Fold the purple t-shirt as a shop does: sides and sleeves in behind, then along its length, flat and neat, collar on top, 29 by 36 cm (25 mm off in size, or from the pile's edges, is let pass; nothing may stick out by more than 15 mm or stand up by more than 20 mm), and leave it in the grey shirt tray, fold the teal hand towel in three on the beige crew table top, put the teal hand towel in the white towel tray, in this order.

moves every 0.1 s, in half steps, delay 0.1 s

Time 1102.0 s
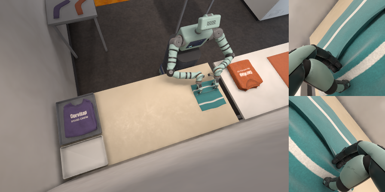C570 R665853395502600494533494406030t513517604i518560606m503560606e582816431 L709853408502600494474506596027t513480604i518441605m503440605e754819488

R499498498t500493501i500508500m500508500 Lt500509500i500492500m500492500
R500498497t500499500i500502500m500503500 L500500500t500502500i500498500m500499500
Rt500493500i500507500m500508500 L500500497t500507500i500494500m500495500
R502498499t499497500i500501500m500503500 Lt500505500i500498500m500499500
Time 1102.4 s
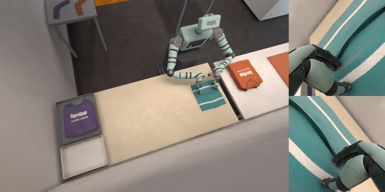C570 R665853394502600494533494406038t513514605i518565606m503565606e582816431 L709853408502600494474506596037t513485604i518436605m503436605e753819487

R500498497t500491500i500506500m500508499 L500498497t500510500i500492500m500493500
R500498497t500494500i500501500m500504499 Lt500506500i500499500m500499500
R500498497t500489499i500506500m500509499 L502500499t500511500i500494500m500494500
R502498499t500492499i500502500m500502500 L502500499t500507500i500498500m500498500
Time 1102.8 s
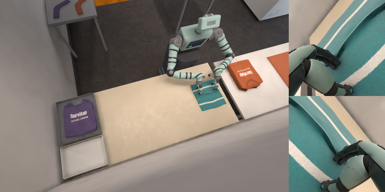C570 R665853393502600494533494406051t513507604i518570606m503573605e583816431 L709853407502600494474506596049t513492604i518431605m503431605e753818487

R502498499500500500500t500488499i500507500m500505501 L499498498501500502500t500512499i500493500m500492500
R500500497i500504500m500503501 L499500498t500508499i500497500m500495500
R500500497t500486498i500509499m500509500 L500500497t500512499i500493500m500490500
R502498499t500491499i500504500m500506500 L500498497t500508499i500496500
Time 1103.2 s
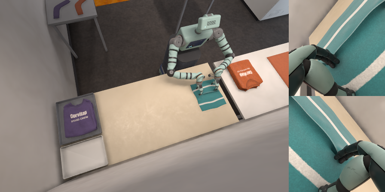C570 R665853392502600495533494406064t513499604i518575606m503576605e583815431 L710853406501600495474505596061t513500604i518426605m503425605e753818486

R502498499502500499500t500488498i500509499m501511499 L500498497500500500500t500512498i500490499m501488499
R502498496t500494499i500503500m501506499 L500498497t500508498i500494499m501492499
R502498496500500500500t500493498i500506500m501509499 L500498497500500500500t500510497i500492500m501490499
R500498497i500503500m500502500 L502498496t500505498i500498500m500497500
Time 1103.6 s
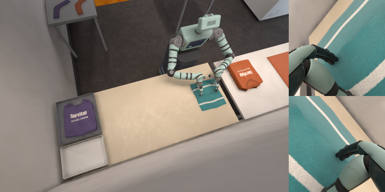C570 R666854391502600496533495406080t512488603i518583605m504587605e584815430 L710854405501600496474504596080t513510603i518417605m504414604e753818486

R499498496t501496498i500504499 L500498494500500500500t501506498i500497500
R500498494501500502500t501499499 L500498494t500502499i500499500m499503501
R502498496i500505498m499501500 L502498496t500502499i500496499m500499501
R502498496t502502500i500506498 L502498496500500500500t500499500
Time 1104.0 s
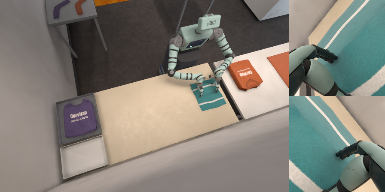C570 R666854390501600497533496406080t513485601i518584606m504588605e585815430 L710854403501600496474504596080t513516601i518413605m504412605e752818485

Rt503503501i500507497 Lt501497501m500498500
R500496500t502504502 Lt501494502
Rt501504502 Lt501493502m500499500
Rt502504501i500502499 Lt500493502
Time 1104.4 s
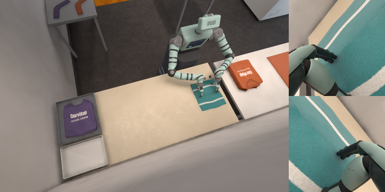C570 R666854389501600496533496406080t515487602i517588605m503589605e585815430 L710854403501600496474504596080t514512602i518411604m504410605e752818485

Lt500494502
Rt502502500i500502499 Lt500494502
Lt500494502m499500500
Rt501502500 Lt500494501
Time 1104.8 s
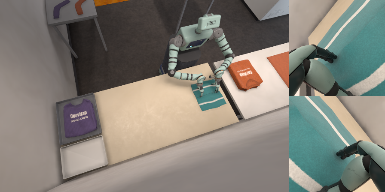C570 R666854389501600496533496406080t517490602i517586605m503589605e585815430 L710854403501600496474504596080t513507604i518411604m504410605e752817485

Rt500502500 L498498501500500500500
hold
Lt500498500
Rt499501500 Lt500500499m501500500
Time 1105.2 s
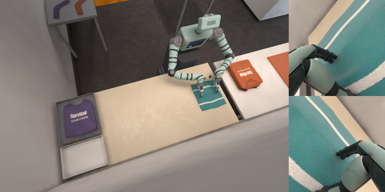C570 R666854389501600496533496406080t517491602i517586605m503589605e585815430 L710854403501600497474504596080t513504604i518411604m503410605e752817485

Lt500502499
hold
Rt499502500 Lm500501500
Rt499502501 Lt501501500
Rt500502501
Rt501501500
Rt500501500
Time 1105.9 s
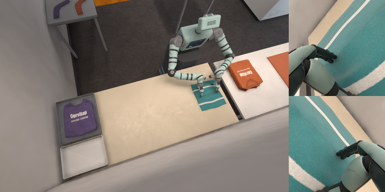C570 R666854389501600496533496406080t517493602i517587605m503589605e585815430 L710854403501600496474504596080t513506603i518411604m503410605e752817485

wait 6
Rt501501500
hold
Rt500501500
hold
hold
hold
Lm500500499
hold
hold
hold
Rt501501500 Lm500500501
Rt499501501
hold
hold
Rt501500500
Rt502500500
hold
hold
R500498506 L498498504m500501500
R498498510 L499500508
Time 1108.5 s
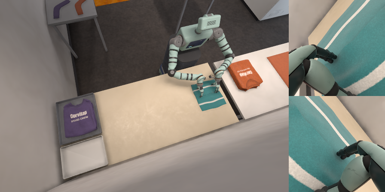C570 R666854389501600496533496406080t517493603i517588605m503590605e585815430 L710854403501600496474504596080t513506603i518411604m503410605e752817485

R496498511503500500500 L498500510503500500500
R497498508 L496498511
R497498508t501501500 L496498511
R496498511m500500501 L496498511t499500499
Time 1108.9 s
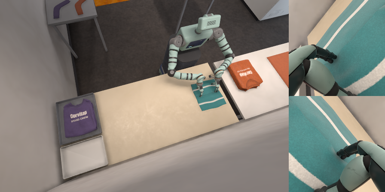C570 R666854391501600498533498406080t518493603i517588605m503590605e584815430 L710854405501600498474502597080t514506603i518410604m503410605e752818486

R496498511 L496498511
R496498511t499500500 L496498511
R496498511t498500500 L496498511
R496498511t498500500e499496498 L496498511
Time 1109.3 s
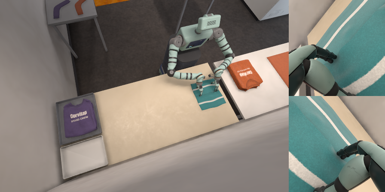C570 R665854393501600498533497406080t518495603i517588604m503590605e583815431 L709854407501600498474502597080t513506602i518410604m503410605e753818486

R496498511t498500500 L496498511
R496498511t498500500m501499500 L496498511
R498498513t498500500 L496498511
R496498511 L496498511t501500500
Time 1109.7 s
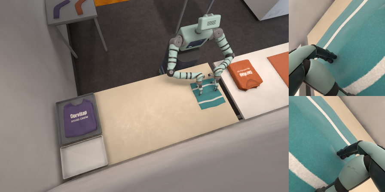C570 R664854395501600498533497406080t516495603i517588604m503590605e582815431 L709854409501600498474502597080t513506602i518410604m503410605e753819487

Rt499500500
Rt499500500
R500498503
hold
Rt499500500m499500500
Rt499500500
Rm499499499 Lm500502500
Rt499500500
hold
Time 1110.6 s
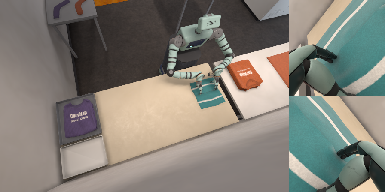C570 R664854396501600498533498406080t514495603i517588604m503589605e582815431 L708854410501600498474502597080t513506602i518410604m503411605e753819488

hold
Rt499500500m501501501
Lm501500501
hold
Rt499500500
hold
Rm500499500
Lm500501500
Rt499500500
hold
hold
Lm500500499
hold
Lm499500500
Rm499500500
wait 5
Rm501500500
hold
Lm501500500
hold
hold
hold
hold
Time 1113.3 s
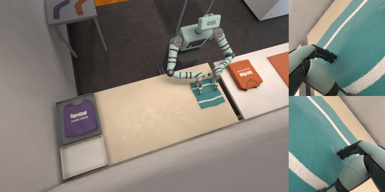C570 R664854396501600498533498406080t514495603i517588604m503589605e582815431 L708854410501600498474502597080t513506602i518410604m504410605e753819488

hold
hold
hold
hold
hold
Lm500500501
hold
Lm499500500
hold
hold
hold
hold
hold
Rm499499500
hold
hold
Lm501500500
hold
Rm501500500
hold
Lm500501500
hold
hold
hold
hold
Rm500501500
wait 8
Rm500499500
hold
Lm500500501
Rt500499500
Rt500499500
Rt501500500
Rt500501500
Lm499500499
hold
hold
Rm500500501
hold
hold
Lm501500500
Rm499500500
Rm499500499
hold
Rm500500499
hold
hold
Lm500500501
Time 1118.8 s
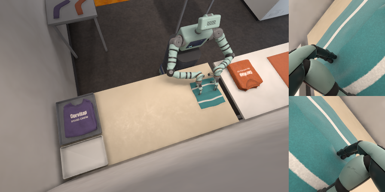C570 R664854396501600498533498406080t514495603i517588604m503590605e582815431 L708854410501600498474502597080t513506602i518410604m503410605e753819488

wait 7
Lm500500499
hold
hold
hold
hold
R500490500 L498490501
R500484500 L498484501
R498484501t500499501 L500484500t500502501
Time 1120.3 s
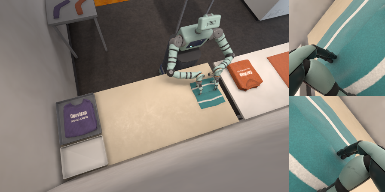C570 R664852396501600498533498406080t514495603i517588604m503590605e582815430 L708852410501600498474502597080t514506602i518410604m503410605e753818487

R498486501t499500502i500498501m500496501 L500486500t499500502i500503501m500503500
R500490497501500502500t499499502m500497501 L502490499501500502500
R500494494t499501501i500497501m500497501 L505494493503500500500t499497502m500504501
R501496489503500500500t500505501i500499501m501500500 L509496489503500500500t500497501i500502501m500501501
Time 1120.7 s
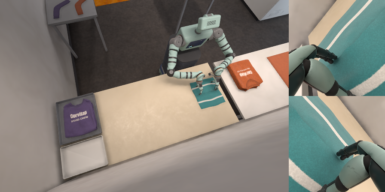C570 R664851395500600499533499406080t513494605i517586605m503587606e582814430 L709851408500600499474501597080t513506604i518413605m504413605e753817486

R500496484t500514502i500494502m500497500 L510496487503500500500t500495500i500504500m500504500
R498496483503500500500t500503500i500497500m500496500 L511496482503500500500i500505500m500505500
R499496480t500500499i501496500m500496500 L513498481t500496500i500506500
R499496480503500500500t500497499i501500499m500496500 L516496481501500502500t500497500i500504499m500505500
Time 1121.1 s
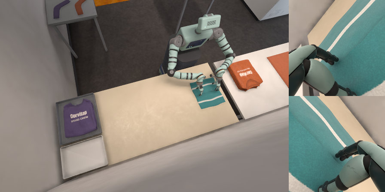C570 R664851390500600501533501406069t513500605i518581606m503583606e583812429 L712851404500600501474499597068t513501605i518421607m504418605e753816485

R500498482t500501499i500498499m500496499 L516496481501500502500t500495500i500505498m500505500
R500496482501500502500t500503500i500497500m500496500 L513496484503500500500t500495500i500500499m500505500
R500496484501500502500i500494500m500495500 L510496487503500500500t500495500i500503500m500505500
R499496490503500500500t500504500m500495500 L507496489503500500500t500495500i500505500m500505500
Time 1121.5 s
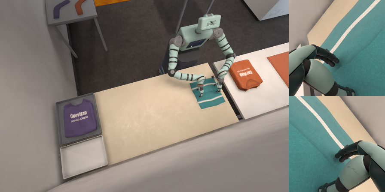C570 R664851386499600503533503406063t513502605i518577606m503578605e585811429 L715851400499600504474496597059t513496605i518424605m504424605e752814483

R499498496503500500500i500496500m500495500 L505496493i500504500m500505500
Ri500496500m500495500 L502498499t500499500i500499500m500501500
R498500501t500503500m500496500 L500502500t500491500i500504500m500503500
R498504501t500506500i500496500 L500504503t500499500i500502500m500501500
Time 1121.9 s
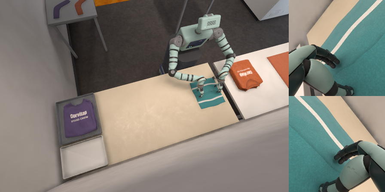C570 R664851385499600504533504406053t513506605i518572606m503572605e586811428 L716852399499600504474496596048t513489605i517429606m504428605e751814482

R498506501t501519498i500489499m500494499 L500504503t500494500i500505500m500503500
R500506503t500499500i500500499m500499500 L498506501t500503500i500499500m500501500
R500506503t499496500i500503500m500501500 L498506501t500503500i500499500
R498504501 L500504503m500499500
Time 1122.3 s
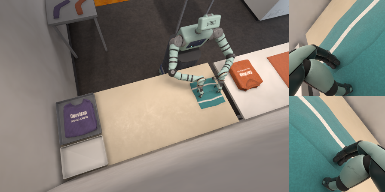C570 R664853385499600504533504406047t513510605i518570605m503570605e586812429 L716853399499600504474496596048t513491605i517429606m504430605e751815483

R498502501m500501500 L500502503t500504500i500498500m500498500
Rt500495500i500502500m500503500 L500500503t500504500i500498500m500497500
R498498504t500495500i500502500 Lt500504500i500498500
Rt500492499i500505500m500505500 L498498504t500506500i500496500m500495500
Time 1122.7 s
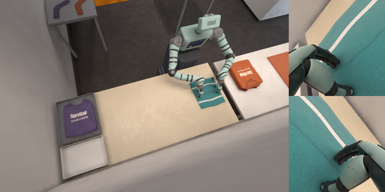C570 R664854385499600504533504406052t513507605i518572605m503572605e586812429 L716854399499600504474496596052t513493605i518428606m504428605e751815483

R498498504 L498498507t500506500
R498498507t500492499i500507499m500507500 L498500507t500508500i500494500m500493500
R498498507 L498500507t500507499i500494499
R498498507t500493499i500507499m500508500 L498498507t500508499i500493499m499493500
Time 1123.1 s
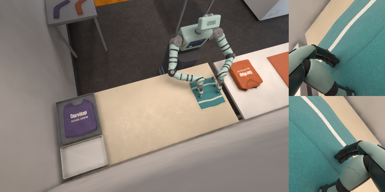C570 R664854387499600504533504406067t512499604i518579605m503578605e585813429 L715854401499600504474496597065t513500605i517422605m504422605e752816483

R497498508t501495500i500503500 L498498507t500508499i501492499m499492500
R497498508t501494500i500502501m500507500 L499498508t500507499i501493499m500492499e504496502
R497498508 L498498510t500506499i500496500m500492499e504496502
R497498508498500501500t500495500i500501501m500506500 L497498508t500505499i500500501m500493499
